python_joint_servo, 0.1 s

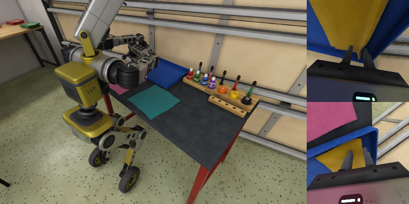R joints 78 -12 -85 56 67 -66 82, 519 182 32, 29 31 -91, 15 92 36, 30. L joints 84 11 -92 30 -90 61 -170, 696 159 32, 36 -13 -92, 17 98 -7, 30. Torso joints 255. Base. Camera -355 -653 648, 60 45 -66, 58 -82 -3
right.servo_j([1.358, -0.212, -1.490, 0.973, 1.162, -1.152, 1.424])
right.gripper.move(0.030)
left.servo_j([1.469, 0.194, -1.607, 0.525, -1.570, 1.064, -2.964])
left.gripper.move(0.030)
torso.move(0.255)
base.move(0.000, 0.000, 0.000)

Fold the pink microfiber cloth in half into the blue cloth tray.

right.servo_j([1.362, -0.231, -1.486, 0.948, 1.164, -1.153, 1.417])
left.servo_j([1.472, 0.205, -1.604, 0.528, -1.567, 1.068, -2.973])
